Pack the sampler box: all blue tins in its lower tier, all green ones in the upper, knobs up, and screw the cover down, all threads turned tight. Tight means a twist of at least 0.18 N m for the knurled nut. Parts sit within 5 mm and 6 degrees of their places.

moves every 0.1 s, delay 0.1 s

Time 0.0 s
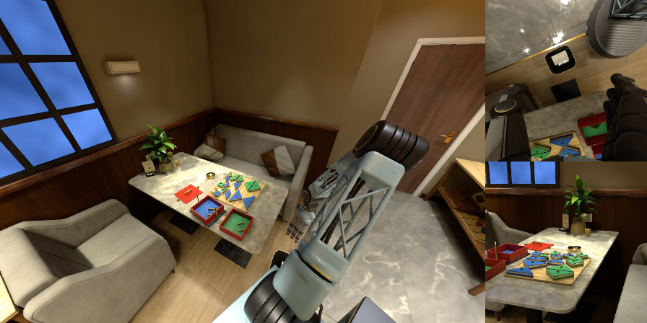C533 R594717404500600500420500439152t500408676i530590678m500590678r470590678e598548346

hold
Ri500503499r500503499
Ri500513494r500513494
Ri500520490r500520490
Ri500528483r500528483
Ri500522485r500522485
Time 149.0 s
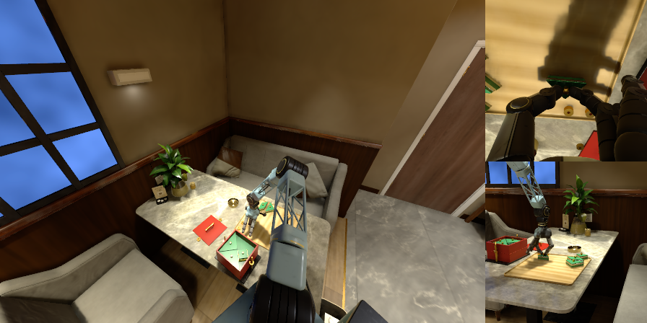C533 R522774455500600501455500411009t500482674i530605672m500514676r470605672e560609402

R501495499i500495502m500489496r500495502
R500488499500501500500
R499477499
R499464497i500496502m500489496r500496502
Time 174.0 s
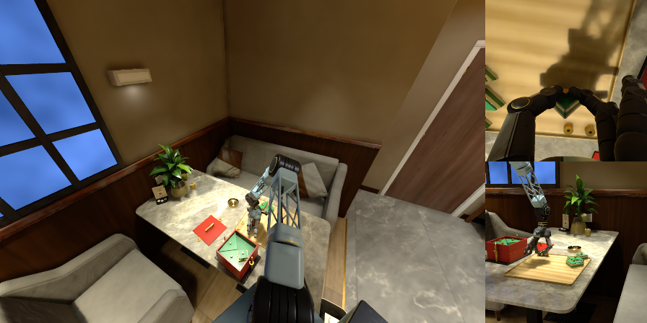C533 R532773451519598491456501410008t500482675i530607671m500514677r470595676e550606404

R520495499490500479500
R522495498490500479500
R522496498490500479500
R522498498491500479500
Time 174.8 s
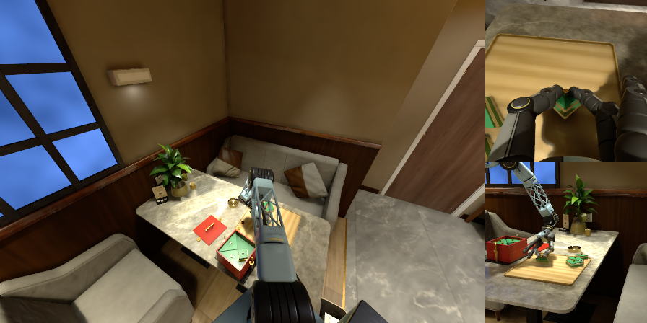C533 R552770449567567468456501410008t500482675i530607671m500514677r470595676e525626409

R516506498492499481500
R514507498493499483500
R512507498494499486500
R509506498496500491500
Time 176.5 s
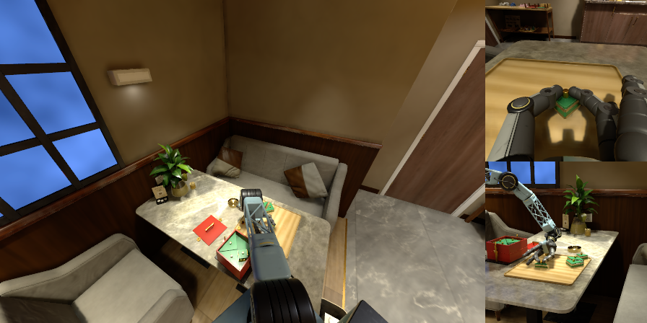C533 R560775448584538461457502410008t500483675i530607671m500514677r470595676e514658405

Rt500502499m500497499
Rt500499500m500501500
hold
Rt500499500m500501500
Rt500499500
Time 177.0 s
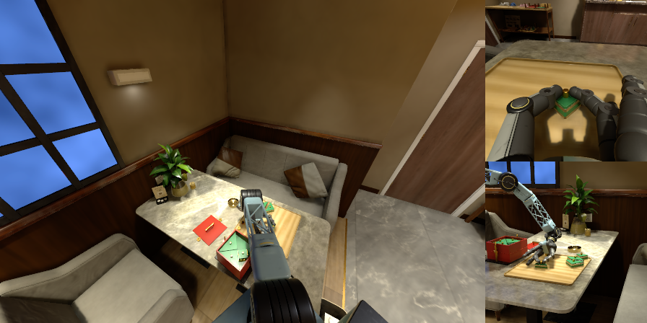C533 R561775448584538461457502410012t500481675i530607671m500516677r470595676e514659404

Rt500497500m500503500
Rt500495500m500504500
hold
Ri500509494m500503500r500514493
Ri500513490m500503500r500517491
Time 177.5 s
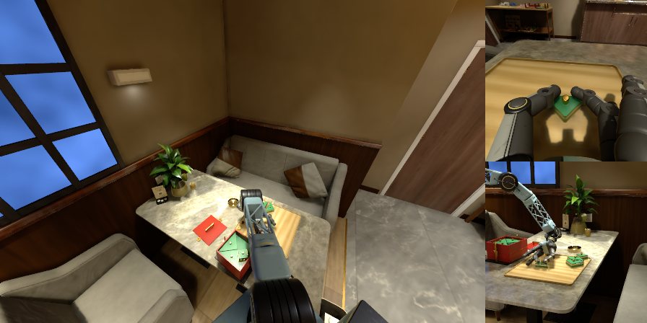C533 R561775448584538461457502410018t500478675i530607671m500519677r470595676e514659404

Ri500513490m500503501r500520488
R499499499t500499501i500509493r500516489
R499497499i500506495r500512490
R500495500i500504497r500508494
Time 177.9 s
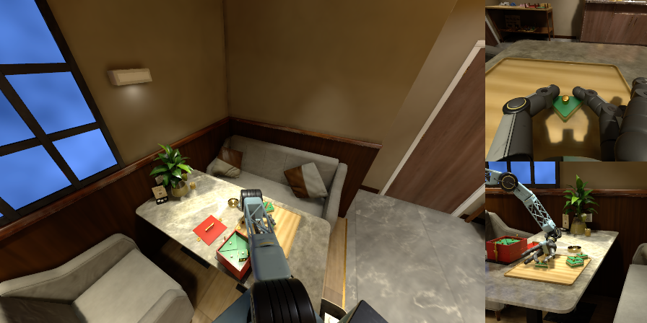C533 R561775448584538461457502410023t500476675i530621661m500522678r470616664e514658404

R500491500501500502500i500502498e507483504
R500487500502500506500e513467507
R501484501505500511500r500501499e523450509
R501485500507500516500e532438507
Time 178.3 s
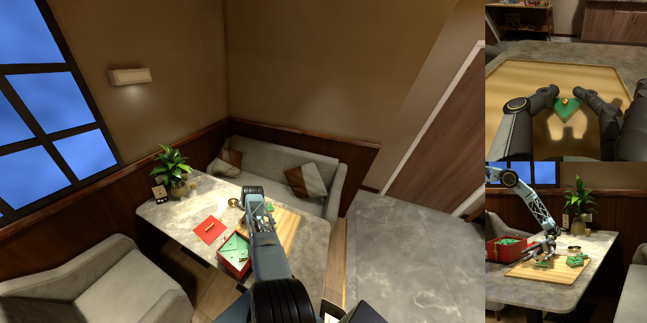C533 R561773448583540462458502409025t500475676i530624658m500523678r470624657e516651406

R501485500509500521500e546431505
R500487499510499525500e552432500
R501488499511499526500
R501489499511499527500
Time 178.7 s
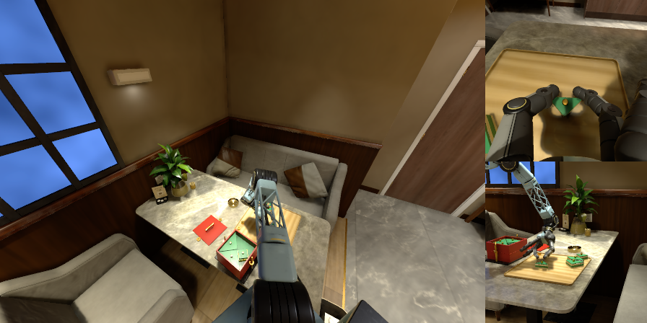C533 R561767448569566470458501409025t500475676i530624657m500523678r470625657e532625408

R501492499511500527500
R502494500511500527500
R502496500511499527500
R502497500511499527500
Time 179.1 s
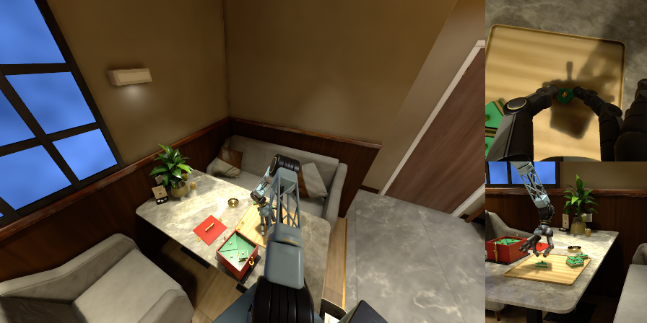C533 R560764448541590483459501409025t500475676i530624657m500523678r470625657e554604403

R502499499510499524500
R503500500509499521500
R501501500506499516500
R502500500504500511500
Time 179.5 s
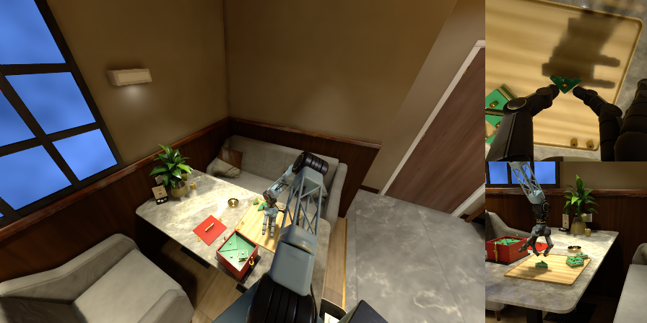C533 R560764448510599496461501408025t500475676i530624657m500523678r470625657e578598393

hold
hold
hold
hold
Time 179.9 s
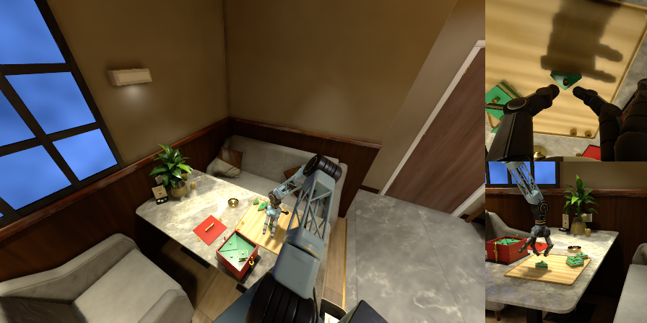C533 R560764449500600500461500408025t500475676i530624657m500523678r470625657e586599389

hold
R499505500t500501500
R498511501501499501500t500504499i500499501m500495499r500498502
R498517501t500502500i500500499m500499500r500500501
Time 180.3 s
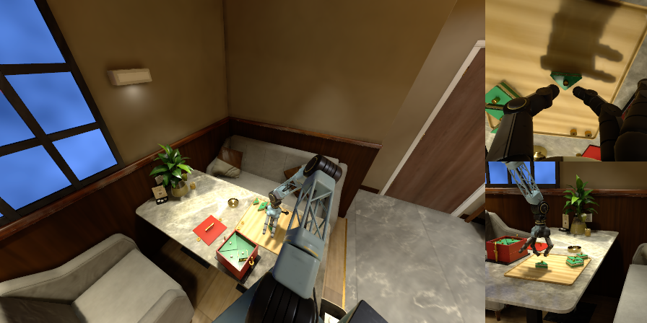C533 R560764449500600500461500408025t500475676i530624657m500523678r470625657e586600389

R499518501t500503499i500500499m500498499
R498517500t500501500i500501499m500500501
R499513500
R500507500r500501499
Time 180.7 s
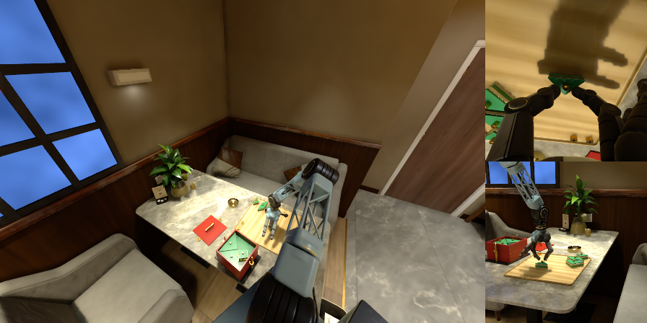C533 R559772449499600500462500408020t500478676i530624657m500520678r470624658e586606391

hold
R500500500r500502498
R500500499
Rt500501500m500498499r500502498
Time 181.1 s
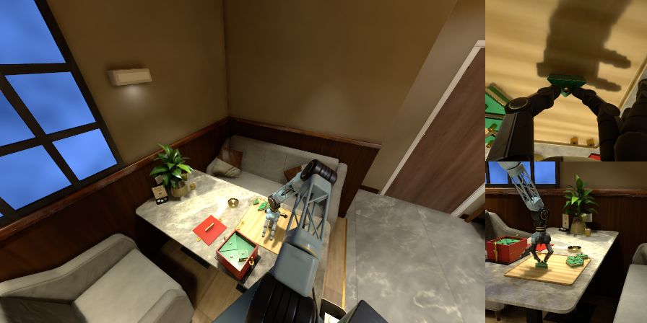C533 R559773449499600501462500408020t500478676i530625657m500521679r470623659e586607392

R500502499t500503499i500499501m500494498r500501499
R500504499t500501500i500500501m500498500r500502498
R500504499t500504500m500496500
Rt500504501m500497501
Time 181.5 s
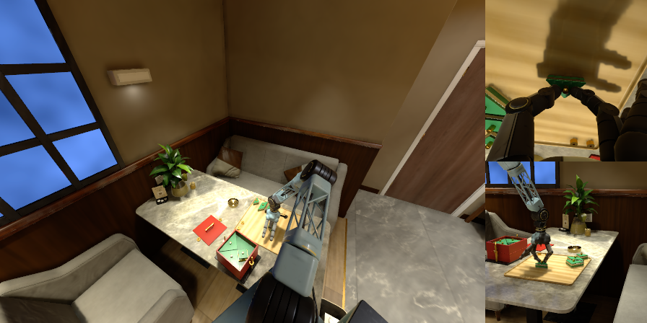C533 R559774449499600501462500408014t500480675i530625657m500517677r470622660e585608392

R500503499m500496500
Rt500505500m500501500
Rt500502499m500496498
R500503499t500504498i500499501m500490496r500500499
Rt500507497i500494505m500484494r500496503
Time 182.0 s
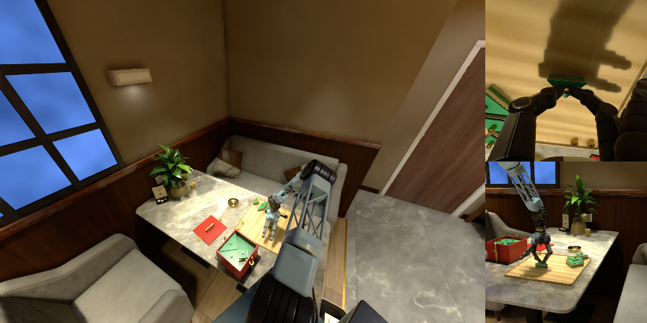C533 R559774449500600501462501408011t500483676i530623658m500517678r470622660e585607392

R500502498t500508497i500491508m500484494r500493506
R500501499i500491507r500494505
R499500500t500508497i500492506m500486495r500495503
R499499500i500494504r500495503
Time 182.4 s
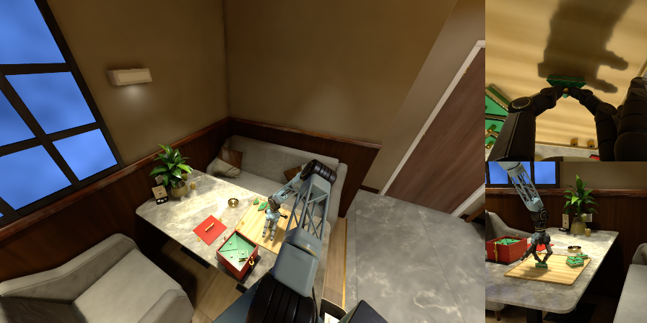C533 R559774449500600501462501408008t500483675i530615665m500514678r470614666e585607392

R499498500t500507497i500497502m500488495r500497502
R500495499t500504498m500493497
R500490499t500503499i500504498m500494498r500505497
R500480499i500505496r500506496
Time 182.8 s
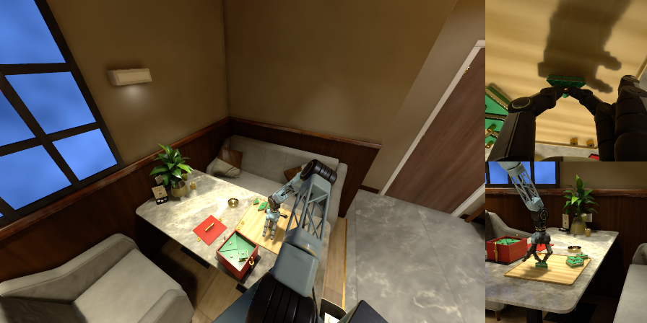C533 R559774449499600501462500408008t500483675i530606672m500514678r470604673e585607392

R499468498499500500500i500505496r500506496
R493454491499501499500i500501499m500494498
R485447481i500496502
R475450470500502500500t500505498i500494504m500492497r500500499
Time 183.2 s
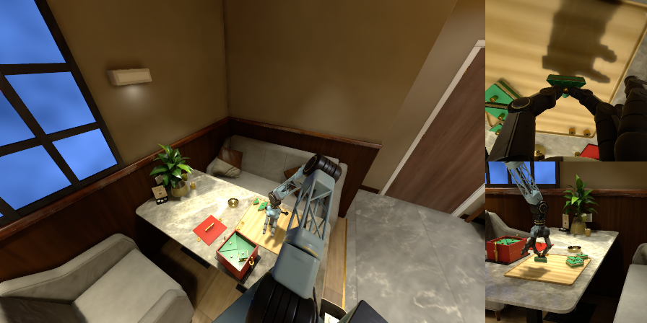C533 R558761447500600500461500408009t500482676i530610668m500514678r470610669e585596389

R469459460499503501500t500506498i500493504m500490496r500499501
R465467454499504500500t500507497i500493504m500489495r500498501
R463471450499504500500t500508497i500495502m500488495r500494504
R461473449499504500500t500509497i500496502m500487495r500495503e465458490
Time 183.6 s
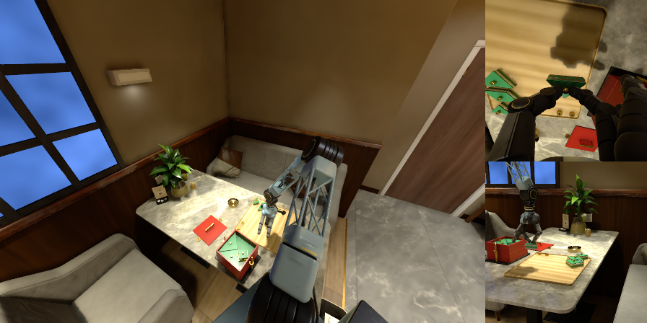C533 R547743432500600501457501409009t500482676i530602673m500514678r470610669e575573384

R462475449499504500500i500496502r500496503
R461479451499504500500i500495502r500497501
R459482452499504500500i500497501r500499501
R461486453498503500500e464478492
